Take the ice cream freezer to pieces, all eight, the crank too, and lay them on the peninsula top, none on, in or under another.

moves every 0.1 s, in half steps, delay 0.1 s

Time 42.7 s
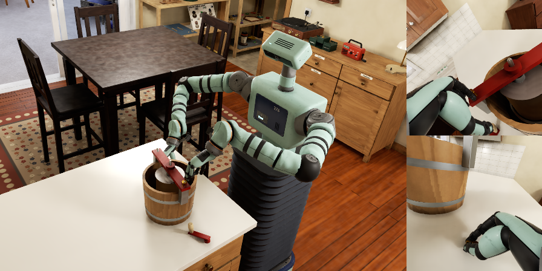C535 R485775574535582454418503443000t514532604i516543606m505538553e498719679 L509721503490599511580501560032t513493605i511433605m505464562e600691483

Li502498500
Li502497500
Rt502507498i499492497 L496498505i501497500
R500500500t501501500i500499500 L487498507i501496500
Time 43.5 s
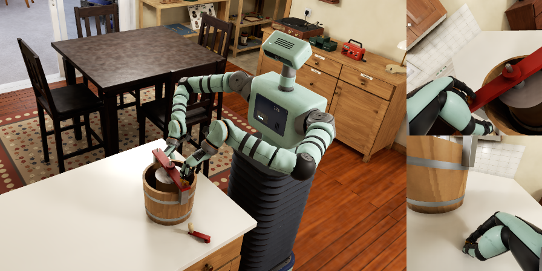C535 R485776574535582454418503443000t513529605i516543606m505538553e498720679 L505721504491599511580501560034t513492605i514429605m505464562e596692485

Rt500493499i499512499m500499503 L492496481i499501500
Rt499486499i498523499m500498506 L500496477i499501500
R504488501t500483499i498522498m500498506 L506496476
R503466500t500482500i498519499m500499506 L513498480
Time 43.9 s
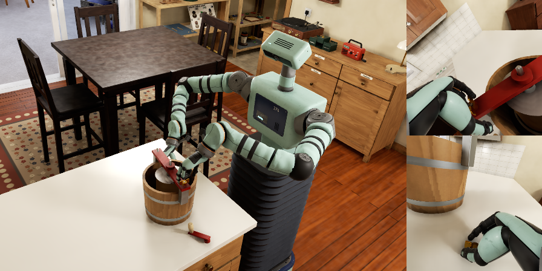C535 R485776574535582454418503443014t513520604i515557605m505537557e498720679 L503721499491599511580501560034t513492605i513429605m505464562e595692485

R501446498t500483500i499516500m500500504 L518498484
R498434499t500484500i499514500m500501503 L521496489
R497422498t499491500i499510500 L519496495
R491406498t500496500e486428499
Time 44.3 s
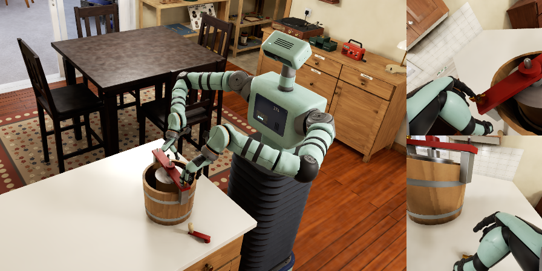C535 R484764574535582454418503443045t513500604i513578605m505536562e497713680 L506721496490599511580501560034t513492605i513429605m505464562e599692483

R486396499t500499500e488424499 L506498499
R482394496
R483396492
R484398485
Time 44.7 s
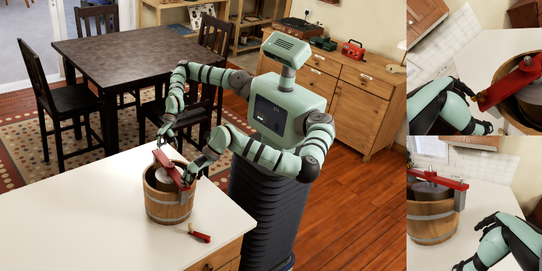C535 R481742573535582454418503443049t513498604i513581605m505537562e495698680 L507721496490599511580501560034t513492605i513429605m505464562e600693483

R487402475500502500500
R493408457
R498420438500502500500
R501440420500504500500
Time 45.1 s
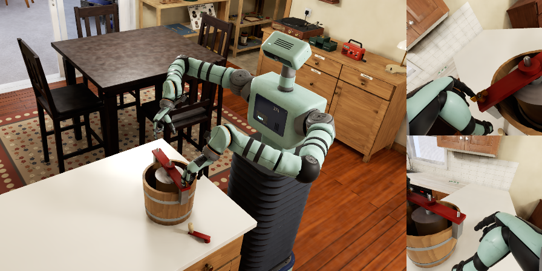C535 R478719563535582454417504444049t513498604i513581605m505537562e491688671 L507721496490599511580501560034t513492605i513429605m505464562e600693483

R507458407500506500500
R514476397499506502500
R520490396499506502500
R522498403499506502500
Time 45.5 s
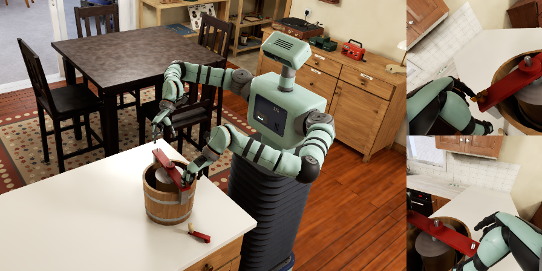C535 R480714541533582453415504447049t513498604i513581605m505537562e487688649 L507721496491599511580501560034t513492605i513429605m505464562e600692483

R518502415499506502500
R512502439499506502500
R507500462
R504500485
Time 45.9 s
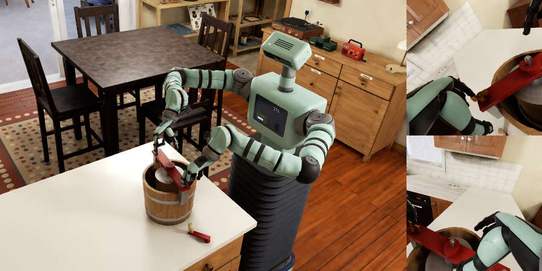C535 R482714527532582453414504450049t513498604i513581605m505537562e488689636 L507721496490599511580501560034t513492605i513429605m505464562e600692483

hold
R500498503
hold
L502496501503500502500t500496500i500505500
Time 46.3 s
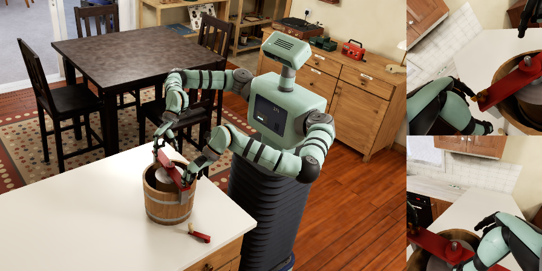C535 R482714526531582452414504450049t513498604i513581605m505537562e488689633 L507721496490599511580501560034t513492605i513429605m505464562e600692483

L500498497508500506500t500495500
L499498494513500510500i500505500
L499496494514500511500t500496500i500505500
L499496494513500510500t500496500i500505500
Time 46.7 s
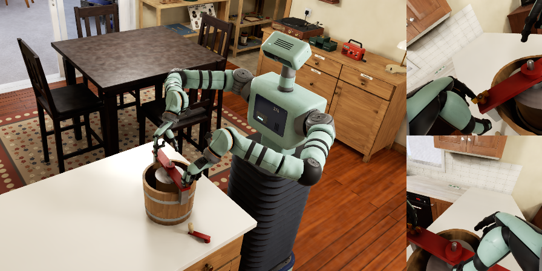C535 R482714526531582452414504450049t513498604i513581605m505537562e488689633 L506721495485597518580501560027t513488605i513434605m505464562e602694482

L499496494513500510500t500496500i500505500
L499498494514500511500t500496500i500505500
L498498496513500513500t500496500i500505500
L498498496513500513500t500496500i500505500
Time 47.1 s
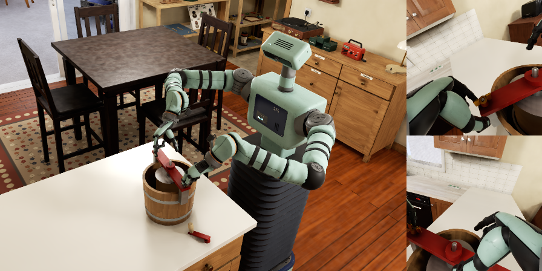C535 R482714526531582452414504450049t513498604i513581605m505537562e488689633 L505721494477593529580501560019t513483605i513441605m505464562e606698480

L498498496514500511500t500496500i500505500
L498498496514500511500t500495500i500505500
L498496496513500513500t499495500i500505500
L498498496513500510500t499495500i500505500
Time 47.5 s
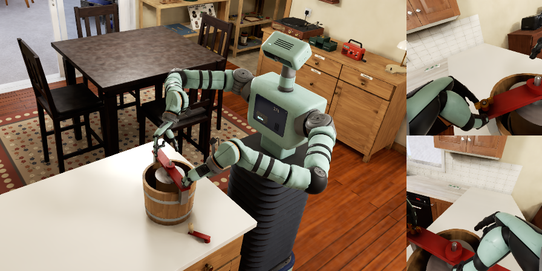C535 R482714526531582452414504450049t513498604i513581605m505537562e488689633 L504720493470588538580502560012t513479605i513446605m505464562e607701480

L496498495513500510500t499495500i500505500
L498498496511500509500t500495500i500505500
L501498498506500505500t500495500i500505500
Lt500495500i501506500
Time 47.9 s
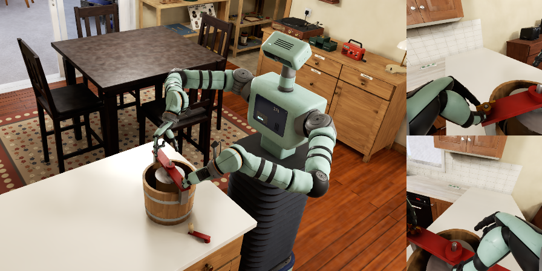C535 R482714526531582452414504450049t513498604i513581605m505537562e488689633 L503720491464582545580502560002t513472605i513452606m505464562e610705480

Lt500495500i501506500
Lt500495500
hold
Lt501495498i501505498
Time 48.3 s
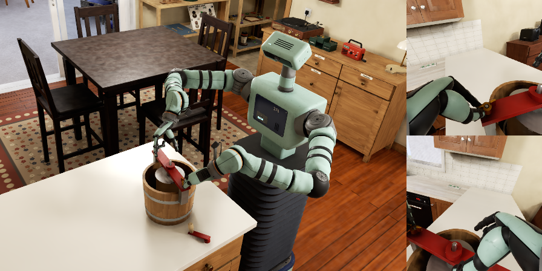C535 R482714526531582452414504450049t513498604i513581605m505537562e488689633 L503720491464581545580502560000t513469605i514456606m505464562e610705480

Ri501501500m500500502 Lt501491497i501509497m500500498
Rt500497500i503503500m499502515 Lt501488495i502512495m500500497
Rt500494500i505506500m499515533 Lt501487495i502511496
Rt500493499i506507499m500542539 Lm500500497
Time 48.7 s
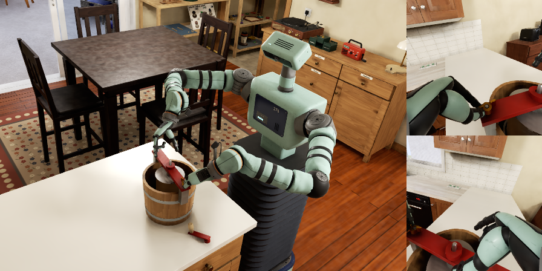C535 R482714526531582452414504450051t513496604i514583605m505537571e488689633 L503721491464582545580502560000t513469605i514457605m505464560e610705480

Rt500495499m501546528 Lt501489496m500500497
Rm501536510 Li501512495
Rm501520501 Lm500500497
L502496504
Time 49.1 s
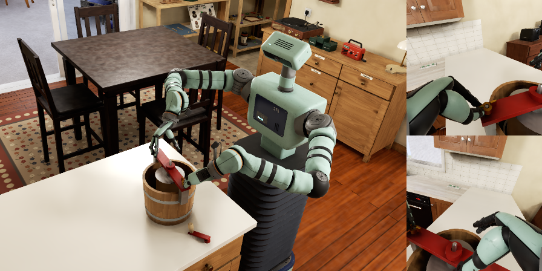C535 R482714526531582452414504450081t513490603i519586605m505583606e488689633 L503720491464582545580502560000t513468604i515457606m505464557e610705480

hold
L502484504m500500498
L500470503
L504462505
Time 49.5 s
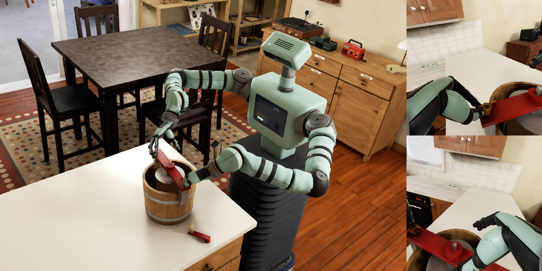C535 R482714526531582452414504450081t513490603i519586605m506590606e488689633 L503718491464582545580502560000t512468604i514457605m505463554e610704480

L510456510m500499499
L527464531
L546478558
L559500574
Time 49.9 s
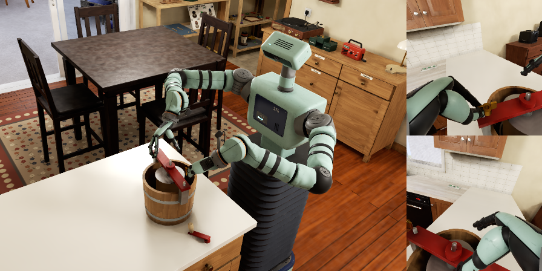C535 R482714526531582452414504450081t513490603i519586605m506590606e488689633 L509711498464582545580502561000t512468604i514457605m505463553e613699478

L563522579
L557548570
L549570558
L540586549
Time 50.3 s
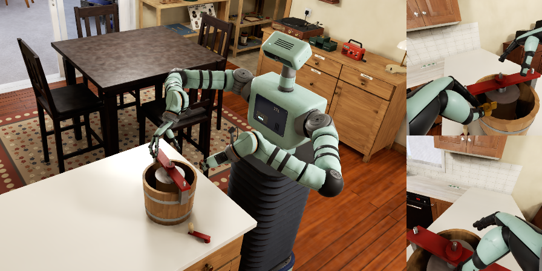C535 R482714526531582452414504450081t513490603i519586605m506590606e488689633 L520719512463582545579503561000t512468604i514457605m505463553e620701477

R502498501 L532594540
L522596530
L514600521
L511602516
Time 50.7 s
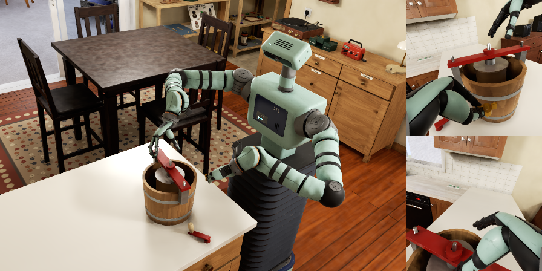C535 R482714526531582452414504450081t513490603i519586605m506590606e488689633 L526740519464581545580502560000t512468604i514457605m505463553e625713478

L510602510
L506594505t503489496i502511496
L505580504
L502558501
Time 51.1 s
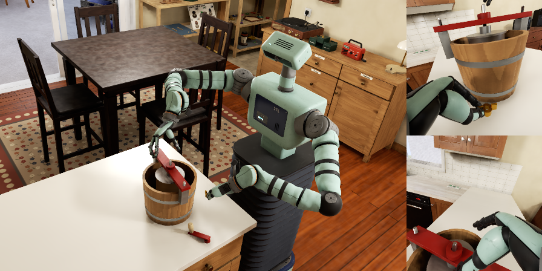C535 R482714526531582452414504450081t513490603i519586605m506590606e488689633 L527763521464582545580502560000t512468604i514457606m505463553e628728483

L500540503
L500528503
L502522504
L500514503
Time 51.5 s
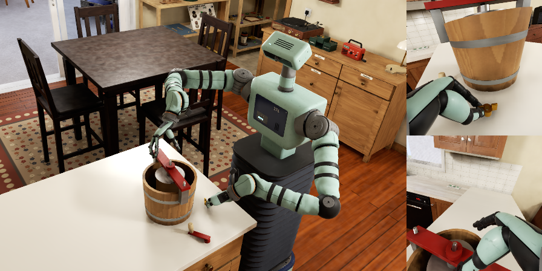C535 R482714526531582452414504450081t513490603i519586605m506590606e488689633 L527772521464581545580502560000t512468604i515457606m505463553e630735486

hold
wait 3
Rt500504501i501497500m500496500 L502498501t502493498i501507498
Ri501497500m500495500 L502502501t500499500i500501500
Rt500506501i500498500 Lt500501500i500499500
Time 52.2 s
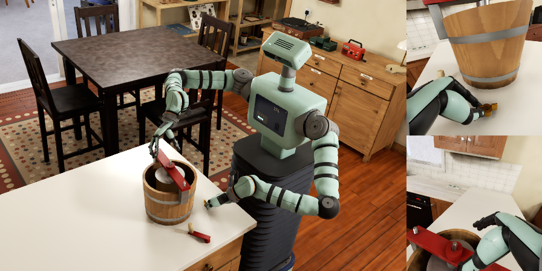C535 R482714526531582452414504450081t513490604i520585606m506589606e488689633 L527774521464582545580502560000t512468604i515457606m505463553e630736487

R502498504t500505501i500501499m500496500 Lt500501500i500498501
Rt500504500i500503498m500496500 Lt500501499
R500498503499500502500i500503498m500496500 Lt500502499i499496500
Rt500502500i500506498m500499500 Lt501507500i499490499m500501503
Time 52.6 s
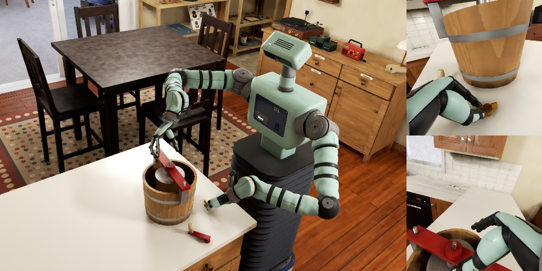C535 R482715526531582452414503450071t513497605i520579607m505582605e488689634 L527774521464582545580502560000t512470604i515455606m505463553e630736487

Rt500507501i500503499m500497500 L500494503t501512500i499486499m500500505
Rt499500500i501503498m500499500 L499474502t501516501i499482500m500502504
Rt500498500i501503499 L500454500t500518500i499482500m500500505
Ri501503498m500501500 L505440496t500519500i499482500m500500505
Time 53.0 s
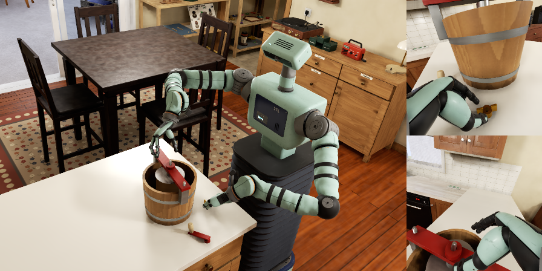C535 R482715526531582452414503450066t513501605i519579607m505580605e488689634 L527772521464581545580502560016t513481604i514442605m505463557e629735486

Ri500503498 L509426492t500519500i500483500
Ri500504498 L511412483t500512500e504438472
Ri500504498 L512404474t500504500i500494500e508426471
Rt500503500i500507498m500498500 L514398473e511422473
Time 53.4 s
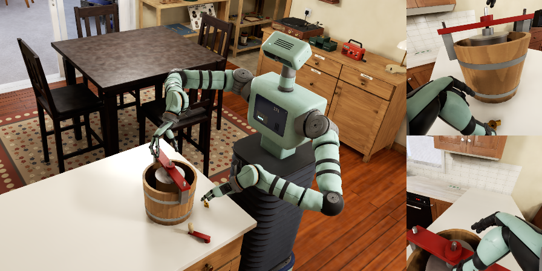C535 R482715526531582452414503450070t513497605i520579607m505581605e488689634 L528756519464582545580502560048t513503605i513421606m505463562e630725482

Rt500507501i500504499m500496500 L511396473e510422477
Rt500511501i500501500m500494500 L502396468500502500500
Rt500510501i500499500 L493400464
Rt500495499i501502499m500504500 L474404465498506499500
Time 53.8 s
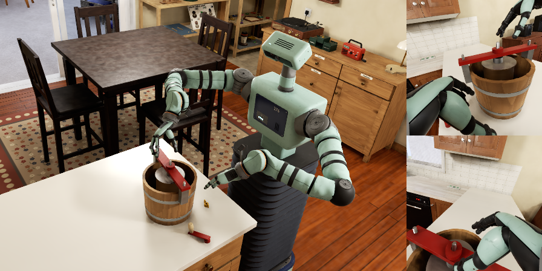C535 R482715526531582452414503450063t513503606i519581607m505577605e488689634 L530734511464582545580502560049t513502605i513419606m505463562e632708477

Rm500505500 L453414469498508499500
Ri500501499 L428434475497510500500
Ri500500499 L411456481497512500500
Ri500499500 L406480488498510499500
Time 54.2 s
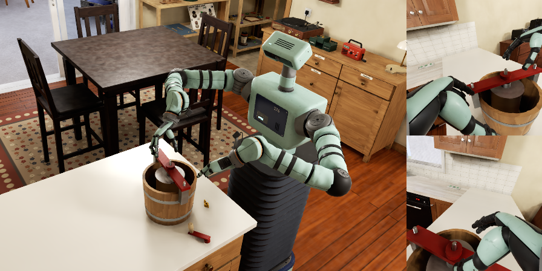C535 R482715526531582452413503450069t513500605i520582606m505580605e488689634 L520716504467582546583502555049t513502605i513419606m505463562e623698476

Rt500499500 L409496493497510500500
L427498496496508502500
Ri500499500 L452500500497504500500
L477500500
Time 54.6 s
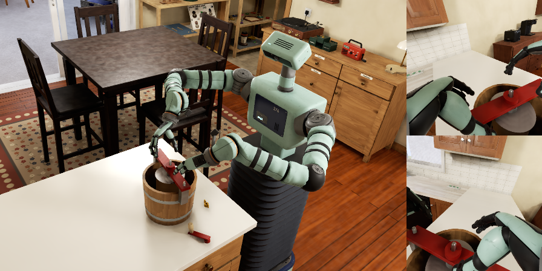C535 R482715526531582452414503450070t513498605i520581606m505580605e488689634 L499713501473583548588501547049t513502605i513419606m505463562e601699482

hold
L503500502
L503500502499500502500
hold
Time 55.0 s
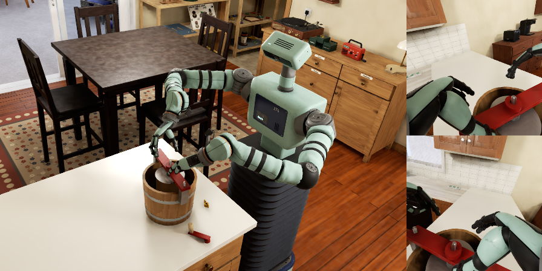C535 R482715526531582452414503450070t513498605i520580606m505580605e488689634 L497714501473583548588502547049t513502605i513419606m505463562e601699483

hold
R508508493t500502500i500499500m500498500 L497510508t500499500i500502500
R514522483t500504500i500497500m500495500 L495522514t500497500i500504500
R517530478t500504500 L493528515t500497500
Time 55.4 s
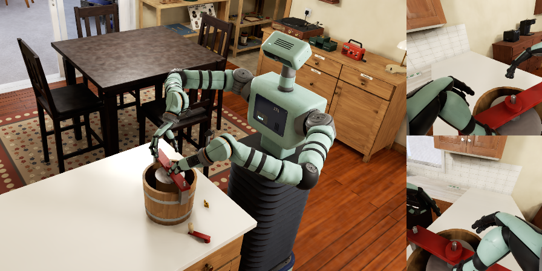C535 R483716525531582452413503450068t513499605i520580606m505580605e488691632 L496716502472583548588502547047t513502605i513420606m505463562e600701483

R518532476t500504500i500497500m500495500 L495530514t500497500i500503500
R515530481t500504500i500497500m500495500 L499528512t500497500i500503500
R509526489t500504500m500495500 L501524508i500503500
R505522496t500504500i500497500m500495500 L502518504t500497500i500503500
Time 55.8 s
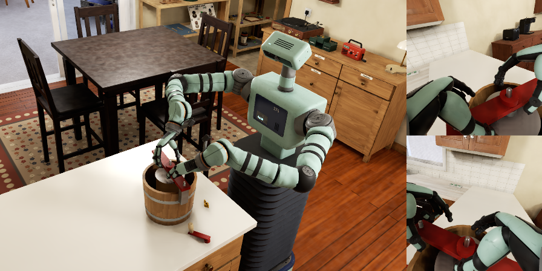C535 R486724520531582452414503450058t513504605i520576606m505573605e489695627 L495723505472583548588502547041t513498605i513425606m505463562e599704484

R504518501t500504500m500495500 L502514501i500503500
R503508502t500504500i500497500m500495500 L502508501t500498500i500503500
Rt500504500i500497500m500495500 Lt500498500i500503500
Rt500504500i500497500m500495500 Lt500498500i500503500
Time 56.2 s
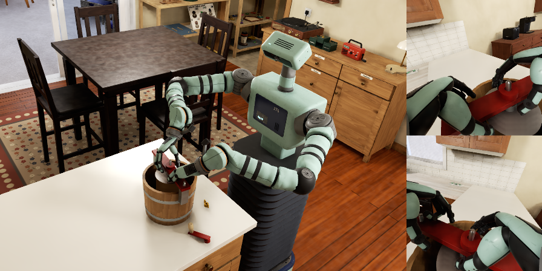C535 R486727519531582452414503450050t513508605i520573606m505568606e489697627 L495726505472583548588502547038t513495605i513428606m505463562e600706484

Rt500504500i500497500m500495500 Lt500498500i500504500
Rt500504500i500497500m500495500 Lt500498500
Rt500504500i500497500m500494500 Lt500497500i500504500
Rt500504500i500496500m500499500 Li500505500
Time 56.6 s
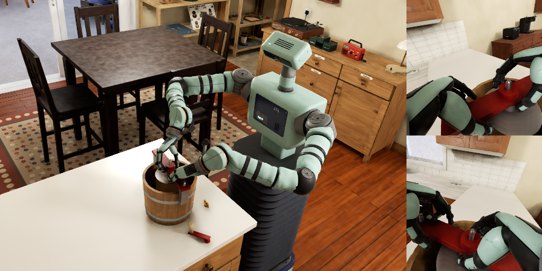C535 R486727519531582452414503450040t513513605i520569606m505562606e489697627 L495726505472583548588502547033t513493605i513432606m505463562e600706484

Rt500504500i500495500 Lt500497500i500505500
Rt500499500i500495500 Lt500497500i500506500
Rt500499500i500494500 Lt500496500i500506500
R502498501i500493500 Lt500496500i500506500
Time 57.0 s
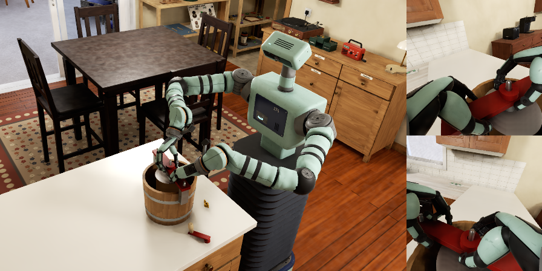C535 R486727519531582452414503450036t513514605i520564606m505562606e489697627 L495726505472583548588502547026t513490605i513438606m505463562e600706484

R502496501i500493500 L500494503t500496500i500502500
R502482501 L502482504t500495500
R502468501t501514498i499493498m500493498e501478496 L503468502t500494499i500509498
R503462502t502528493i499488496m500487496 L504462501t502481496i503522493m500500498
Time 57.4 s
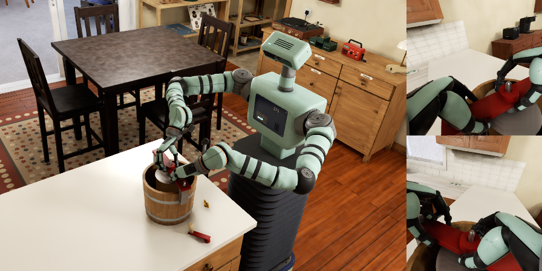C535 R486725519531582452414503450034t513513605i520558606m505561606e489694627 L495724505472583548588502547022t513486605i513441606m505463562e599704484

R502462504t503536487i498484494m499482493 L504462501t503469489i506532485m500500497
R500456503t502527490i499488496m499484494 L500458503t503469488i506528485
R500506503t500526490i498488496m499482493 L500506503t499507503i498489506m500500502
Lt499505503i498489507
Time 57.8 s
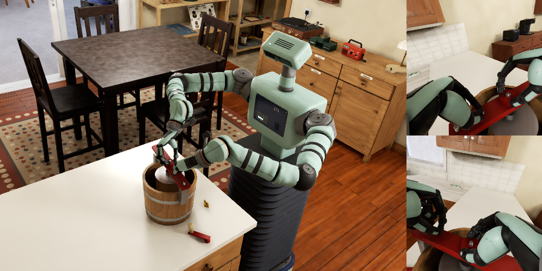C535 R486719518530582451413503450021t515522604i520553604m504559605e489692627 L495717504472583548588503547000t514469601i516463599m505463559e599701484

Rt500526489i498489496m500484494 Lt499503503i498491506
Rt502527489 L500498503t500498501i500500502
Lt500496500i500505500
Rt501526490m501485494 Lt500498500i500503500
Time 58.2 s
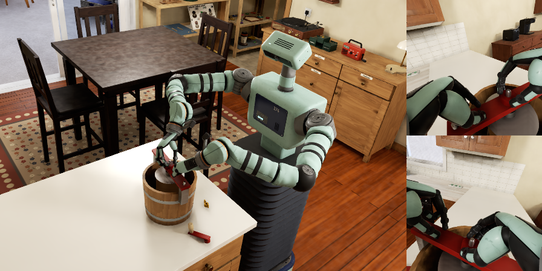C535 R486722519531582451413503450021t515522604i520552604m504559605e489693627 L495720505472583548588502547003t513473604i514453606m505463562e599702484

Rt500512497i499495499m500493498 Lt500505500i499491499
Rt500499500i500501500m499500500 Lt500511500i499483500
Rt500499500m499501500 Lt500516500i499479499
Rt500499500i500502500m500501500 Lt500518500i500480500
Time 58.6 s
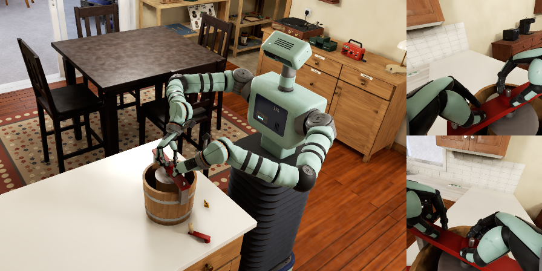C535 R486722519531582451413503450023t515521604i520553605m504560606e489693627 L495720505472583548588502547007t513475604i513449606m505463562e599702484

Rt500497500i500504500m500503500 Lt500517500i500483500
Rt499495500i500506500m500505500 Lt500511500
Rt498490500i500512501m501510500
Rt498486500i500516501m501513500
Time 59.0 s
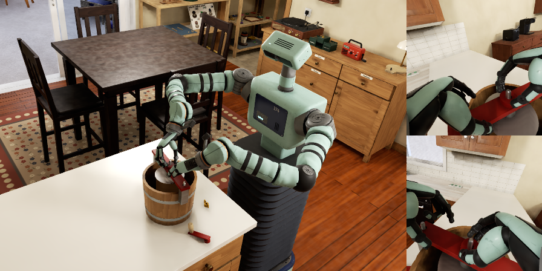C535 R486722519531582452414503450028t515518604i520556605m503563606e489693627 L495720505472583548588502547037t513494605i513426606m505463562e599702484

Rt498487500i500515500m502511499
Rt499492500i500510500m501505499
hold
hold
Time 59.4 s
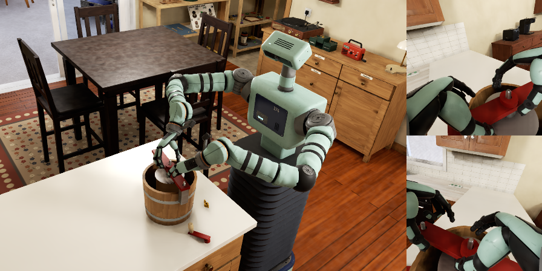C535 R486722519531582452414503450058t513504604i520575605m505575605e489693627 L495720505472583548588502547040t513496605i513425606m505463562e599702484

hold
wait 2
R502504504 L503504502
R502512504 L502514504
R502514504 L500518503
